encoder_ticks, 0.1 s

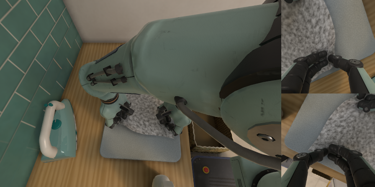R joints -70 80 1 46 -25 75 27, 293 503 42, -1 17 -99, 90 42 6, 0, tips 0 -11 174, 15 11 176, -15 9 176. L joints 50 17 -11 100 -24 54 -94, 309 701 41, 0 0 -100, -91 42 0, 0, tips 0 11 174, 15 -11 176, -15 -11 176. Torso joints 530. Camera 97 571 604, 51 7 -86, 6 -100 -5
1250,2961,2061,2573,1759,2900,2350,0,0,-11,174,15,11,176,-15,9,176,2620,2240,1924,3185,1779,2667,978,0,0,11,174,15,-11,176,-15,-11,176,530

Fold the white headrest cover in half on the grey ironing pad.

1251,2968,2060,2560,1757,2908,2345,0,0,-13,177,15,11,178,-15,11,179,2618,2241,1924,3187,1780,2664,981,0,0,-5,166,15,1,171,-15,2,171,530
